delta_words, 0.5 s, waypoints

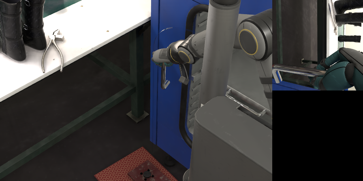R 80 885 1100, 22 81 54, -92 -1 38, 0, tips 13 40 102, 18 45 106, 3 36 101. Camera 1747, -1 67 74, 100 2 0

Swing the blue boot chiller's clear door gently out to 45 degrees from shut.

R left 37 near 112 tipnear 2 ccw 12t502520489i498478489m501497498
